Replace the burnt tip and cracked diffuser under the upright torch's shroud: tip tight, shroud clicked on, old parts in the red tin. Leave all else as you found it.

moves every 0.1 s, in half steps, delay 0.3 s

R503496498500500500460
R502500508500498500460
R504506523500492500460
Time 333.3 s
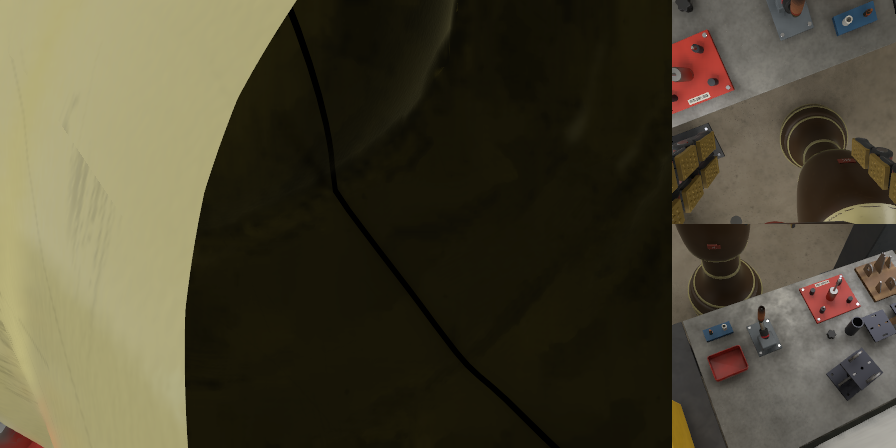C564 R496590271501600500599499514132e553488190

R504516548500486500500
R505524573501482502500
R505532589501482502460
R506532596503480501460
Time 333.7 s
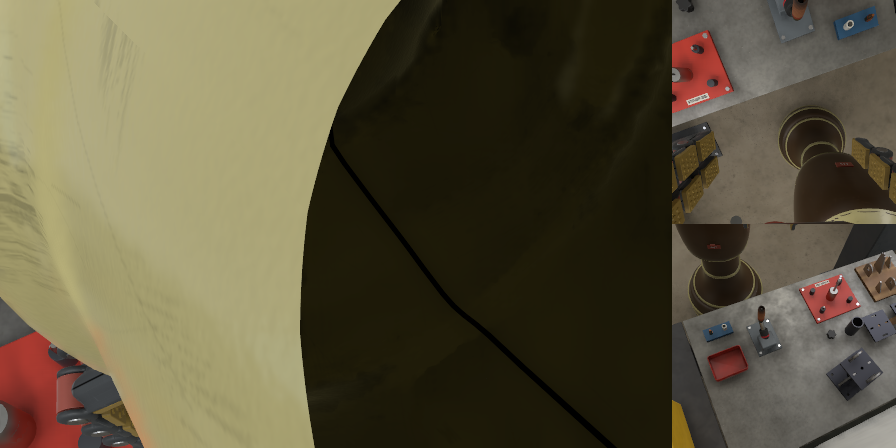C564 R496591274501600500598499518132e552489192

R506534596503480501460
R507534595503480501460
R507538593503480501460
R506544591503480501462
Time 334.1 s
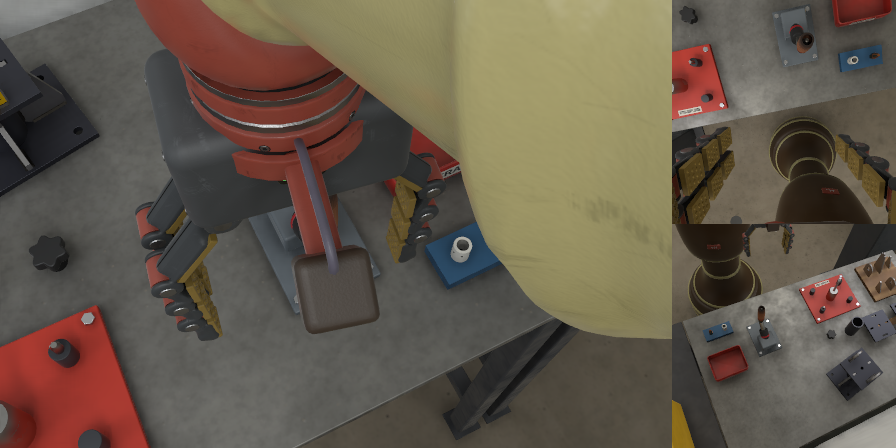C564 R496598293500600499595500531103e546493205

R504554585503480501500
R505562578503480501500
R503564558503482501500
R505560536504488500500
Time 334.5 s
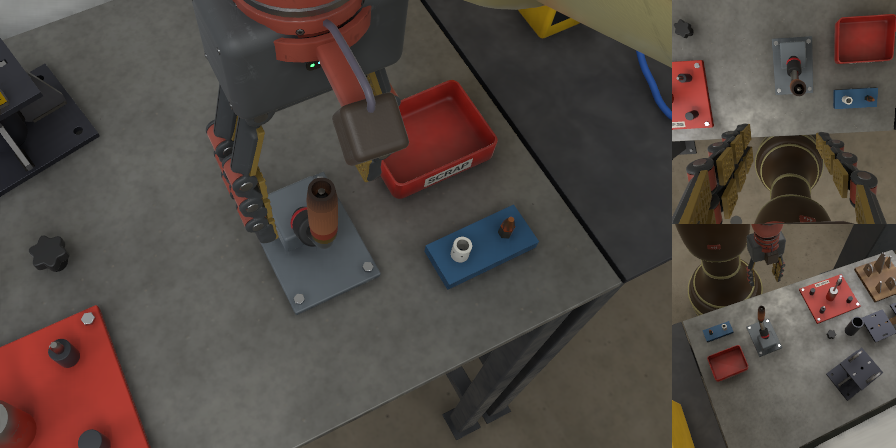C564 R497607313500600499590501545066e541500222

R503548517504492500500
R503532505
R502516499
hold
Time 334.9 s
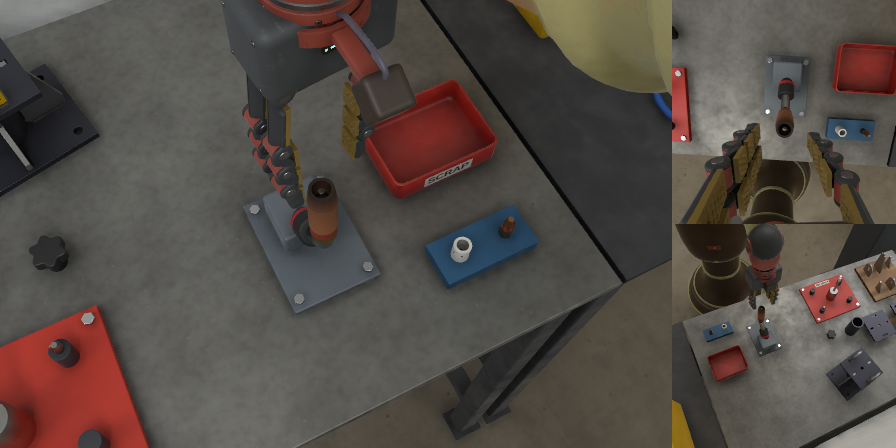C564 R498621324500600499584500554051e537509235

hold
hold
hold
hold
R505494497
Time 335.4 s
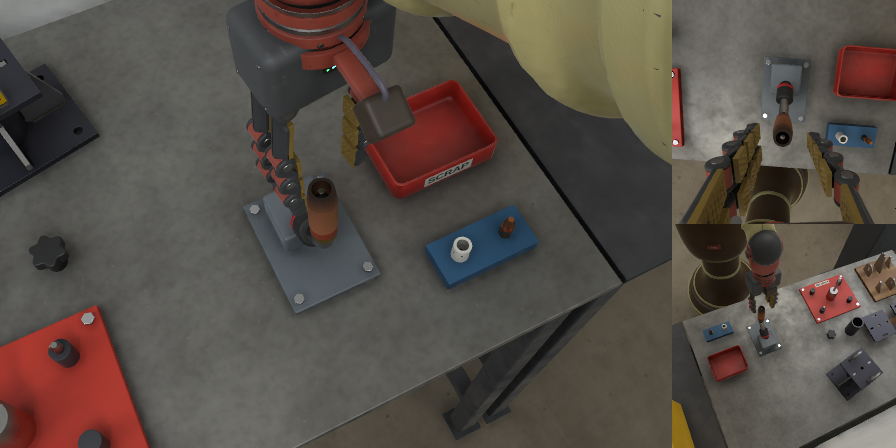C564 R498625325500600500584500555051e536511237

hold
R504494495
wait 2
R502496499
R502502499
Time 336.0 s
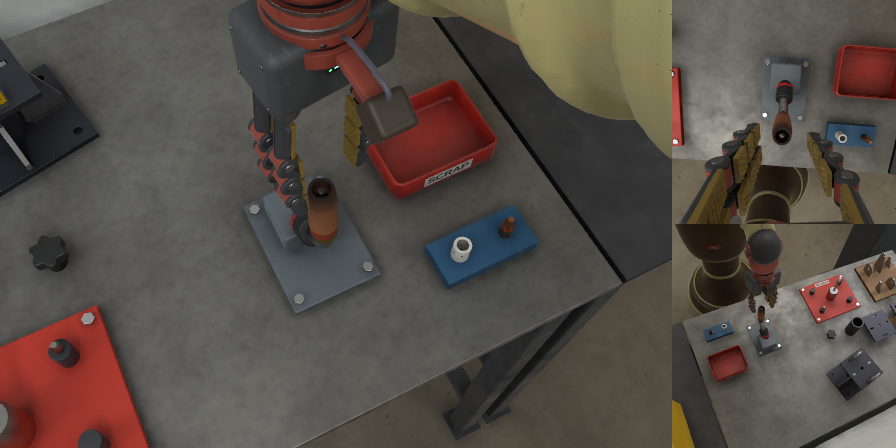C564 R498624324500600500584500555051e537510236

R503514498
R502530496
R502546496
R502550495
R502546495
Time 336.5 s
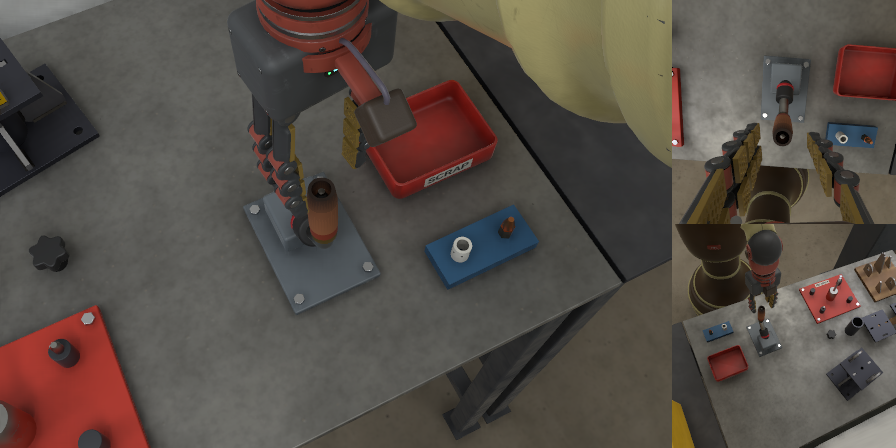C564 R498626324500600500584500555051e536511237

R502534496
R502522496
R502512496
hold
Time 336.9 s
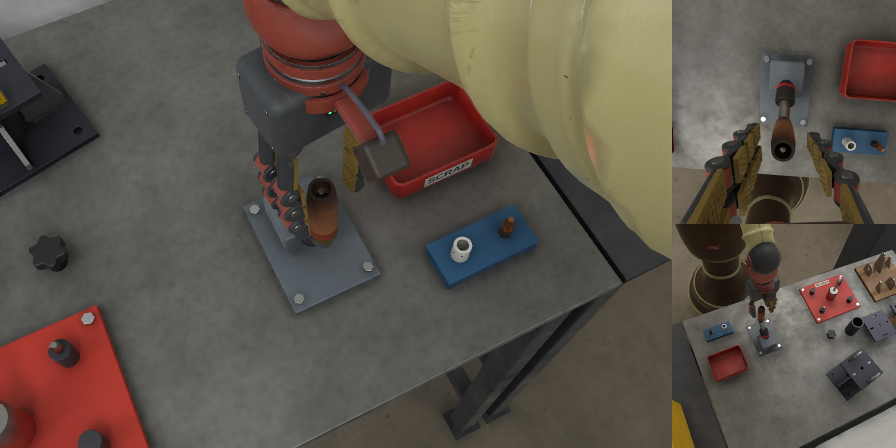C564 R498636324500600500584500555051e535514240

hold
hold
R503496498500500500466
hold
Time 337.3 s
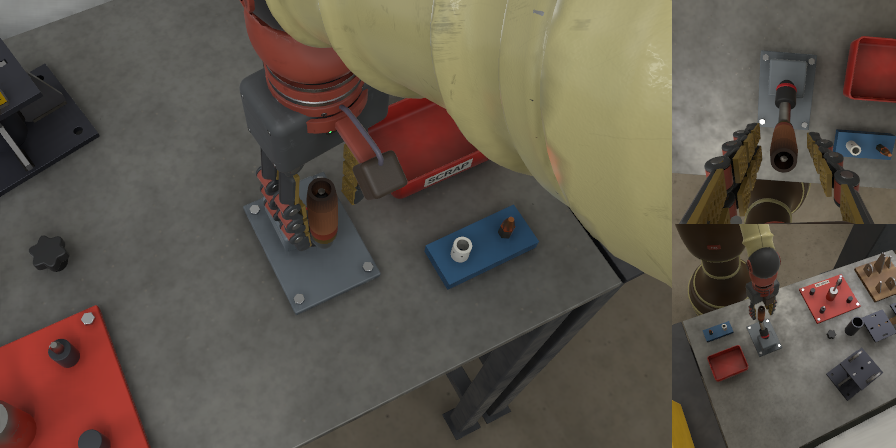C564 R498640324500600500584500555051e534516241

hold
hold
hold
hold
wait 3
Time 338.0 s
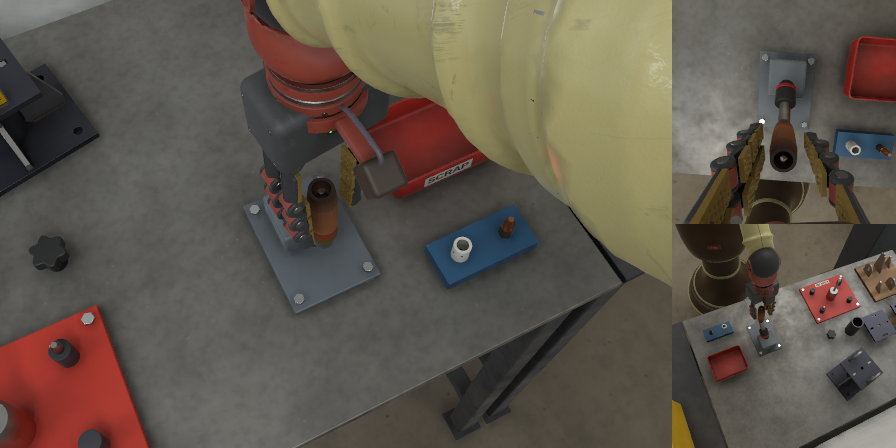C564 R498640324500600500584500555041e534516241

hold
hold
hold
R502494499
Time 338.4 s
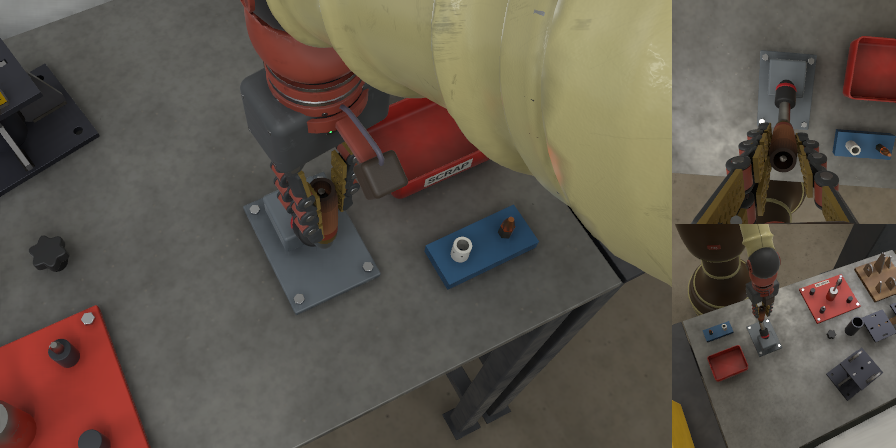C564 R498640324500600500584500555026e534516241

R502488499
R502474499
R502452499
R502428496
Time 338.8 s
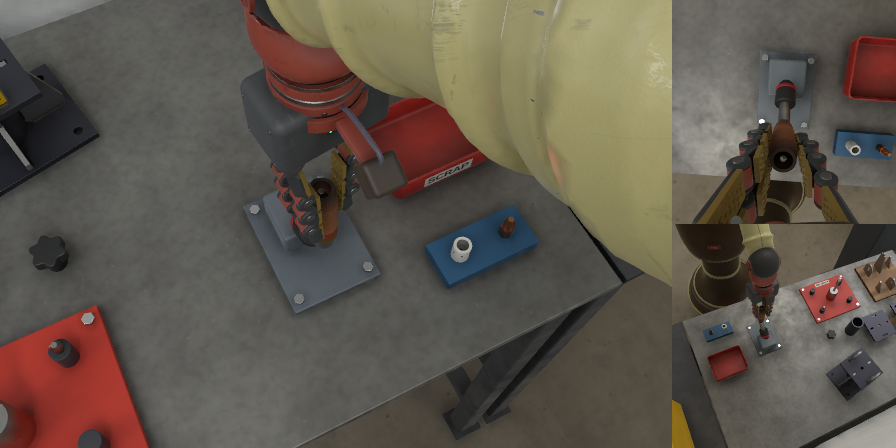C564 R498640324500600500584500555025e534516241

R502418495
R493418492
R476434482
R454458467
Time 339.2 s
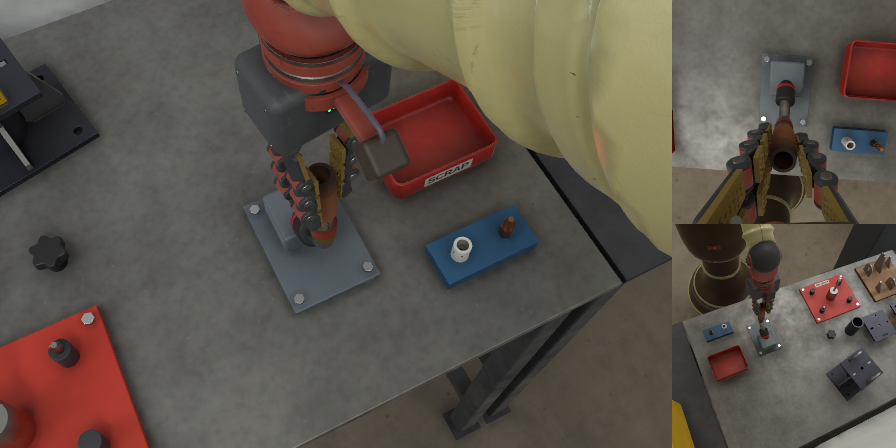C564 R498632324500600500584500555025e536512238

R430480453
R420502444
R426524446
R444550458499500503500
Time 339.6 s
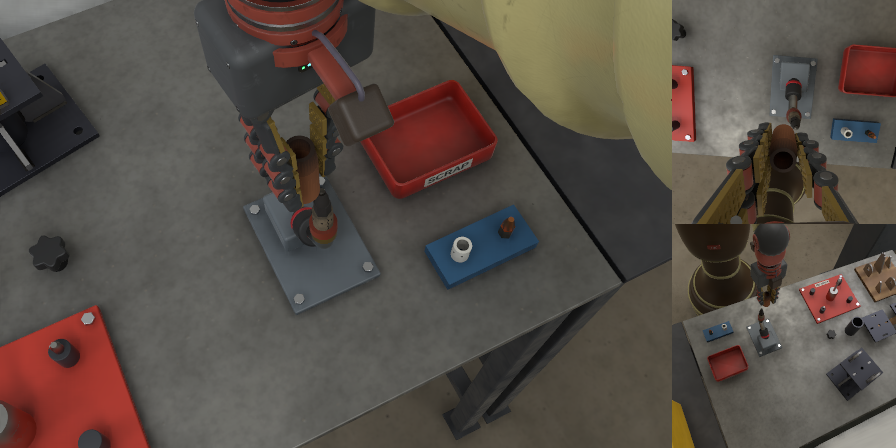C564 R493619320500600500584500555025e535508233

R469578474
R489598488
R500606496
R503606498
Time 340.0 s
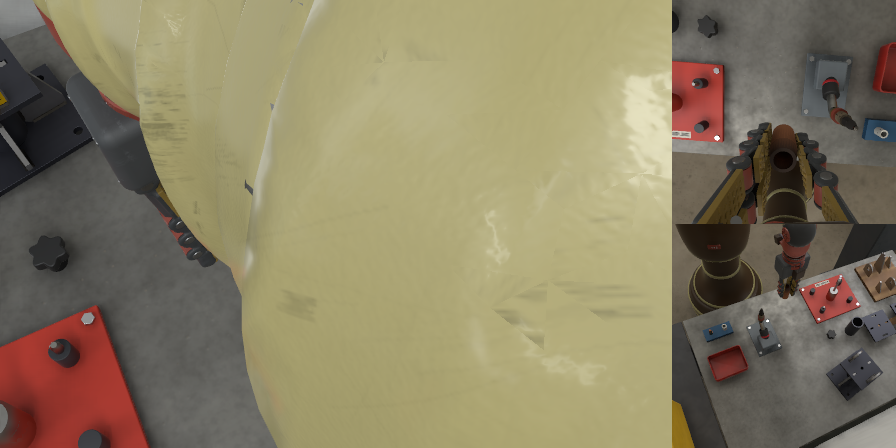C564 R477624310501600501584499555025e528509230

R503606498
R503600498
R505588497
R504568500
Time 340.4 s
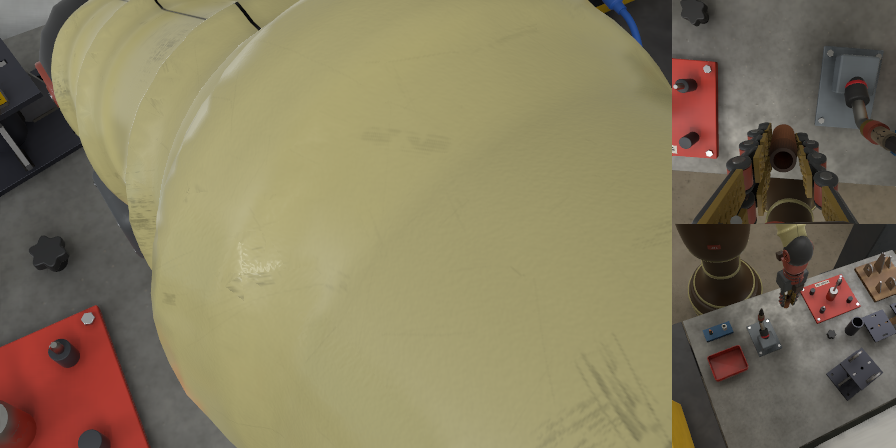C564 R475646309500600499584500555025e523517236

R504546500
R504528500
R503518498
R503512498
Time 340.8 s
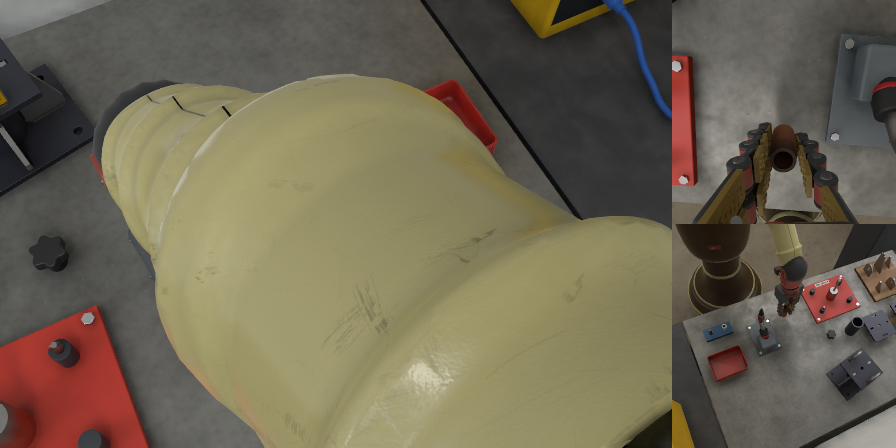C564 R475665309500600500584500555025e519526242

hold
hold
R503498498500500500515
R503498498500500500511
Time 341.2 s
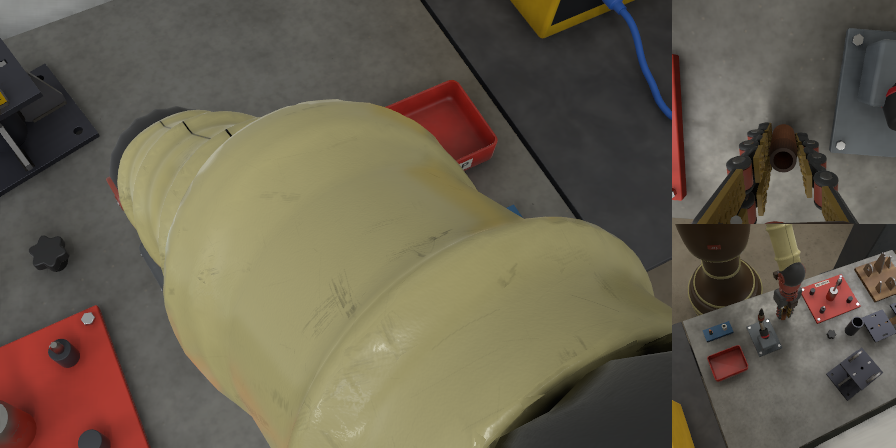C564 R475670309500600500583500555025e518529244

hold
hold
hold
hold
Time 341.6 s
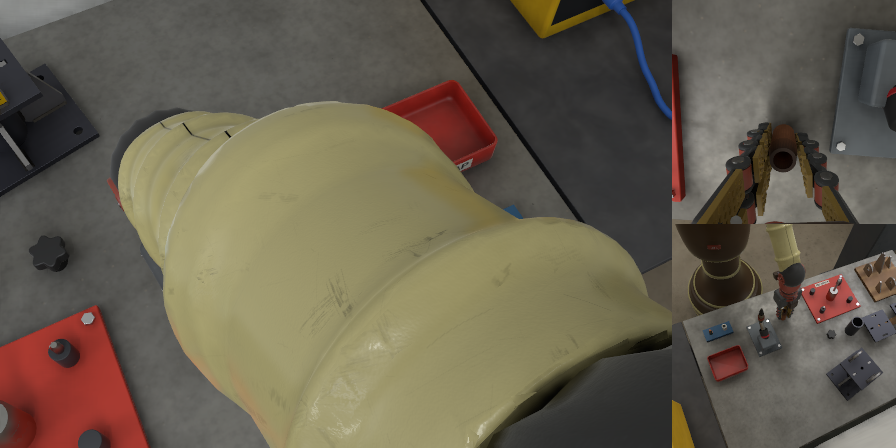C564 R475670309500600500583500555028e518529244

R501494497
R501484497
R501470497
R503448498
R503430498500502500500
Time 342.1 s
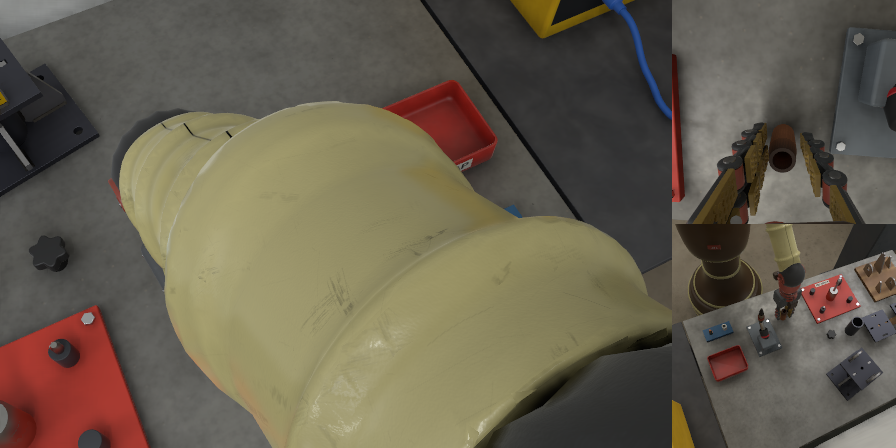C564 R475670309500600500583500555036e518529244

R502414499500516500500
R502410499500534500500
R502406499498556501500
R502406499498576501500
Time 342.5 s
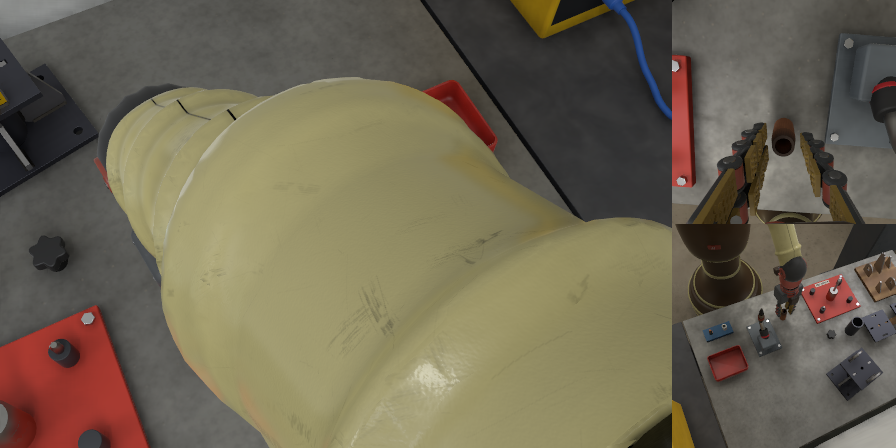C564 R475662309500600500584500555036e520524241

R503406501497586499500
R505410502499588498500
R518418511500588500500
R533430518498588501500
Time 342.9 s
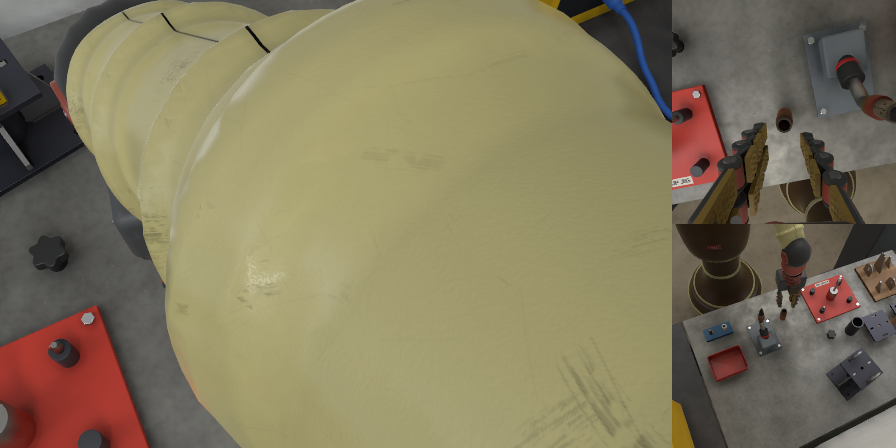C564 R475643309499600500598501520036e524516235

R552454531498588501500
R565472541498588501500
R571488545499588498500
R568494542499588498500
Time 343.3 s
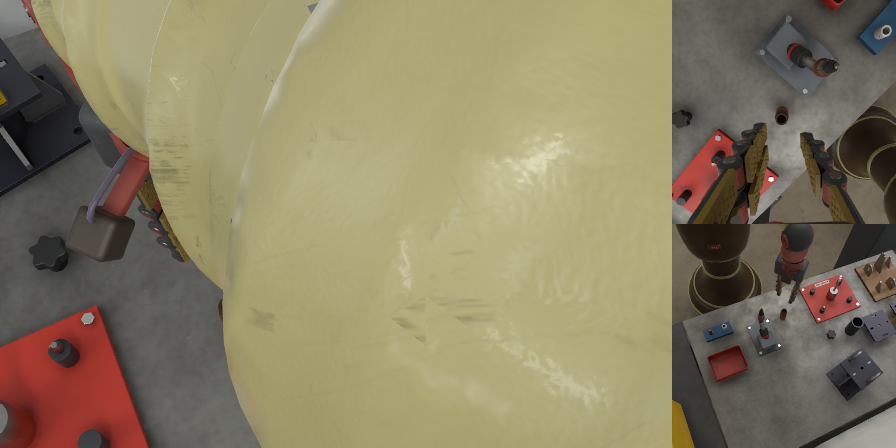C564 R478627311500600501591501458036e529510231

R555506533500588500500
R543516524500586500500
R527534512500572500500
R513546507502554499500
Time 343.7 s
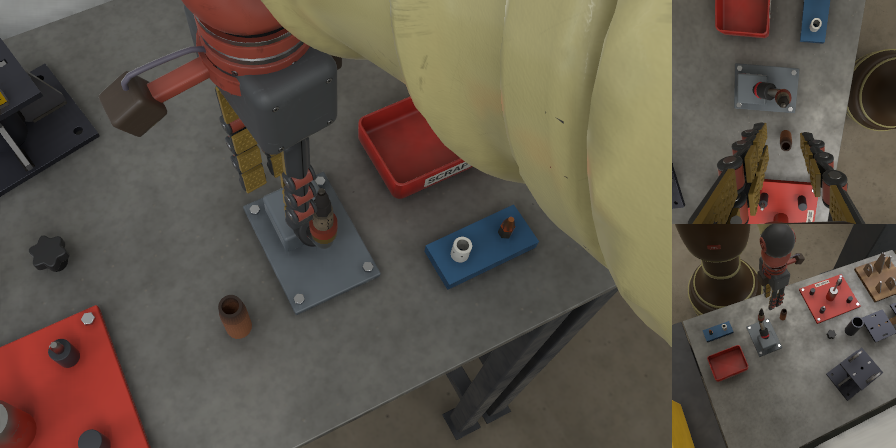C564 R492624320500600500548500413036e534510234

R504548500502530499500
R502538499
R502526496
R502518496500500500500
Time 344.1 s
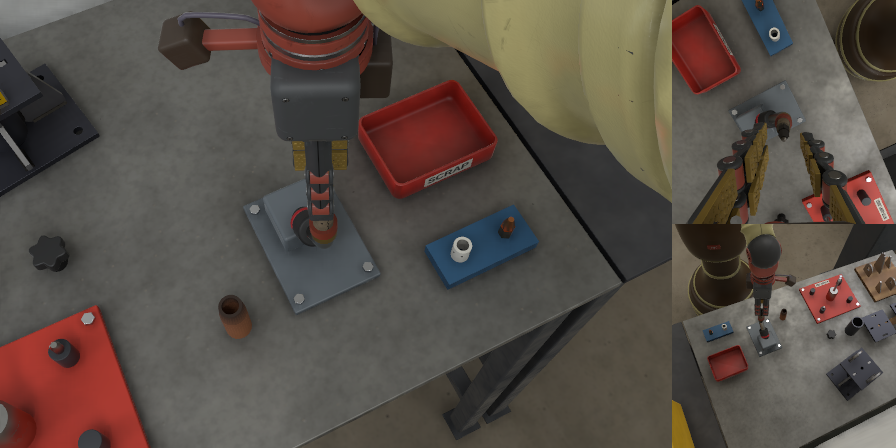C564 R498630324500600500498500400036e536512238

hold
hold
R502496499
hold
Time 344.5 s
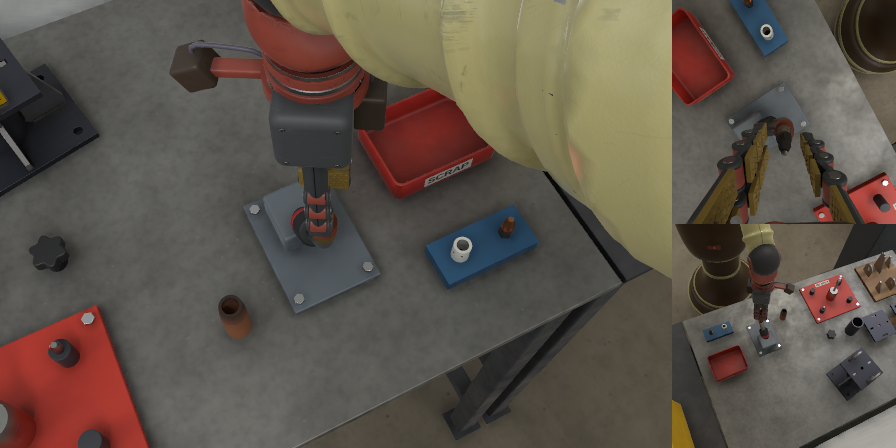C564 R498637324500600500493500400036e535515240

R503498498500500500464
hold
hold
hold
hold
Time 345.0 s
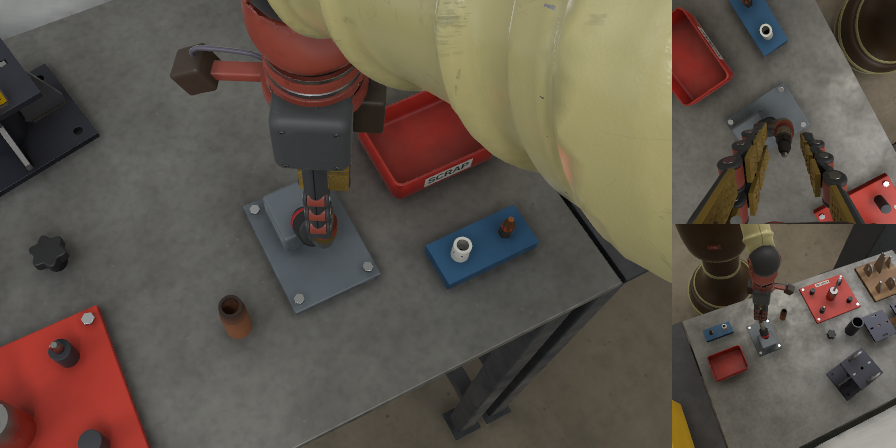C564 R498638324500600500493500400036e535515240

hold
hold
hold
hold
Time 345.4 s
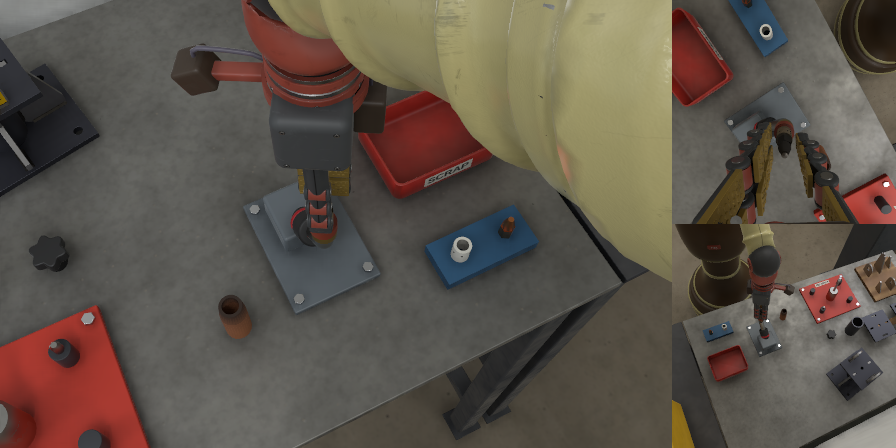C564 R498638324501600500493500400022e535515240

hold
hold
hold
R502494499501496502500
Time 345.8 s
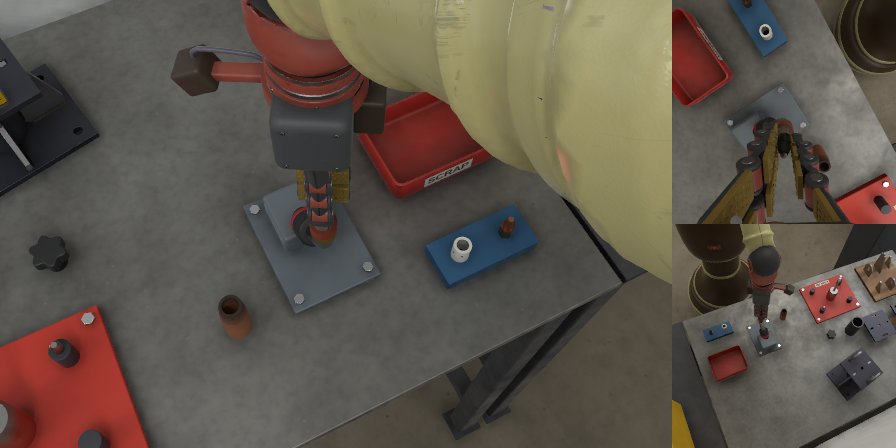C564 R498638324501600500493500400013e535515240

R502494499501460502500
R502494499503416501500
R502494499503390501500
R502494499503384501500
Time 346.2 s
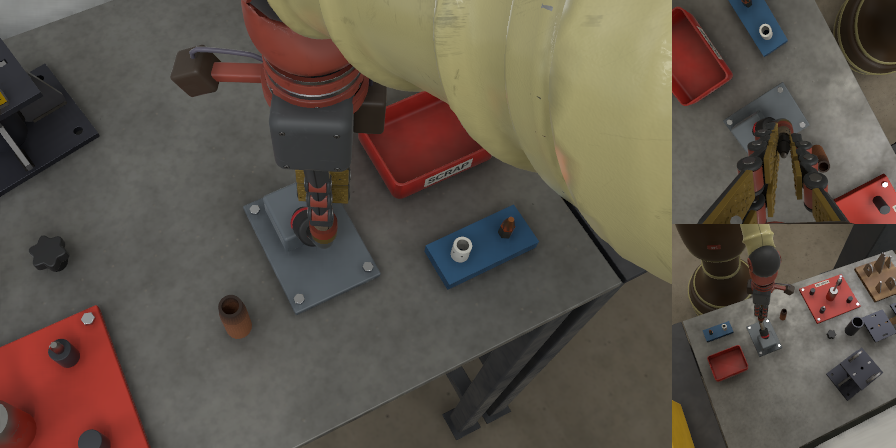C564 R498638324500600500495500400012e535515240

R502494499503384501500
R502494499503384501500
R502494499501384502500
R502494499501386502500
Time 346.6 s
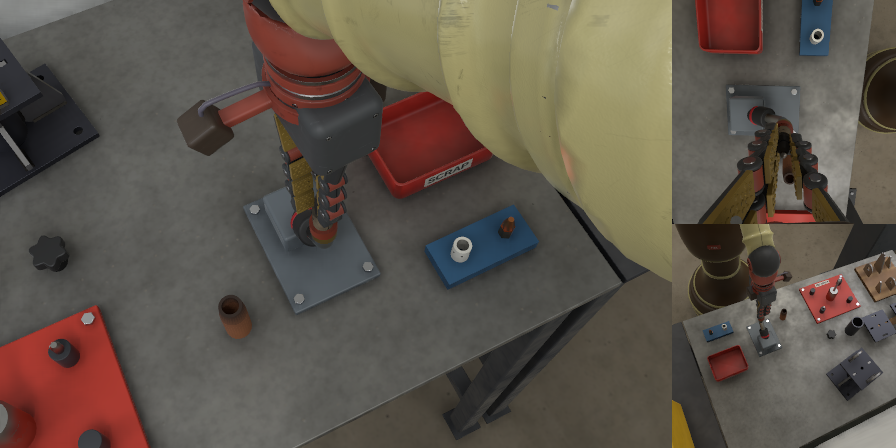C564 R498638324500600500559500419011e535515240

R502494499503386501500
R502494499501386502500
R502494499501384502500
R502494499501384502500
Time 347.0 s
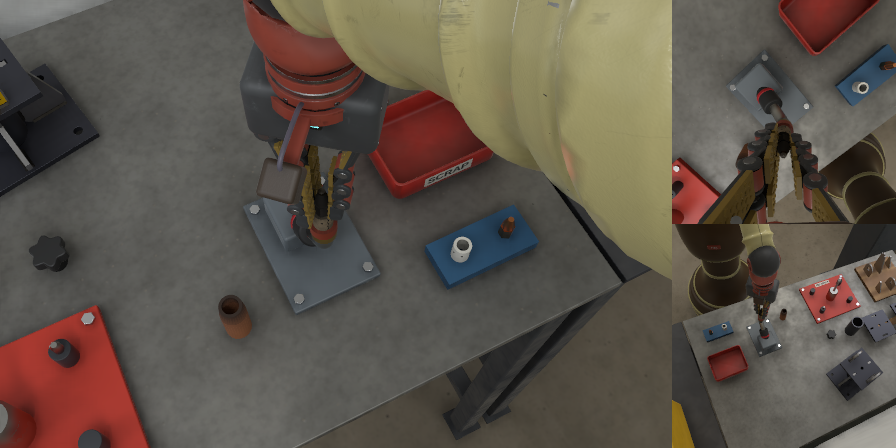C564 R498638324500600500599500489011e535515240

R502494499501386502500
R501494497501386502500
R501494497501384502500
R501494497501384502500
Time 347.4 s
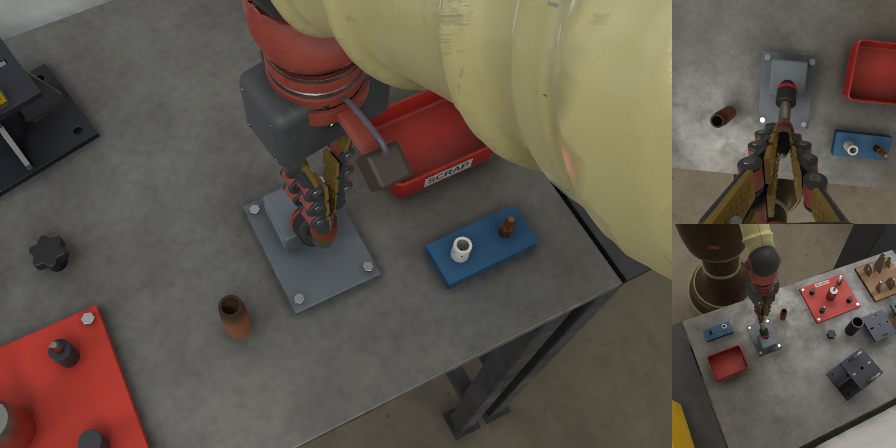C564 R498638324500600500576500565011e535515240

R502494496501386502500
R503494498501386502500
R503494498501386502500
R503494498501384502500
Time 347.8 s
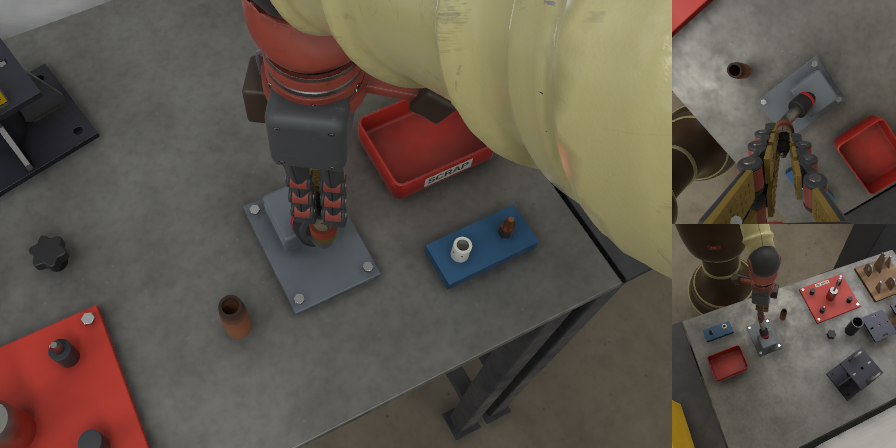C564 R498638324500600499503501600011e535515240

R503494498501384502500
R503494498501386502500
R503494498501386502500
R503494498501390502500
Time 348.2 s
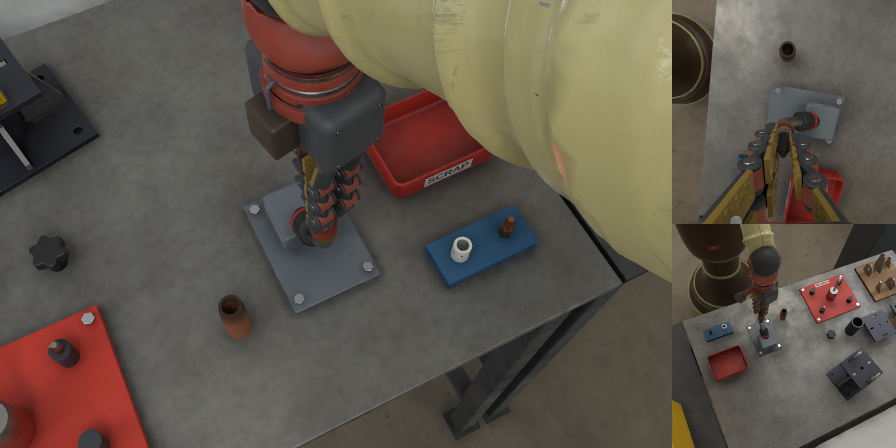C564 R498638324501600499429501571011e535515240

R503494498501426502500
R503494498501470502500
R503494498501494502500
hold
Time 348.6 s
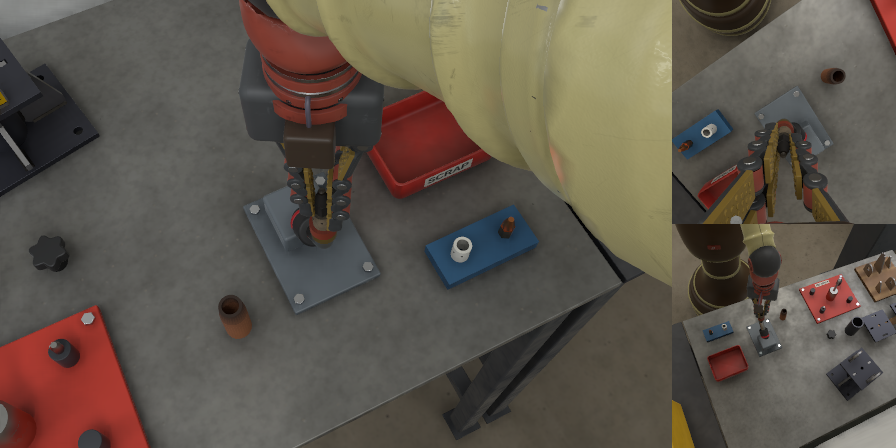C564 R497638324501600499400501497011e535515240

hold
R503494498500500500515
R503494498500500500512
hold
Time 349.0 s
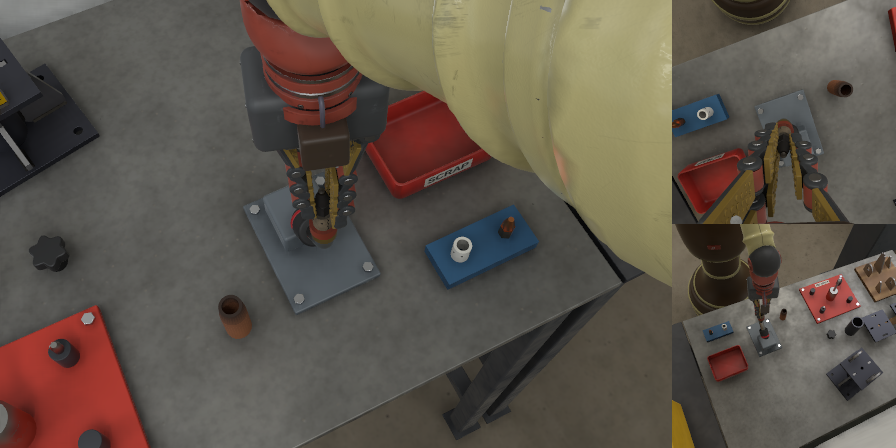C564 R498638324500600500401500484011e535515240

hold
hold
hold
R501498497500506500500
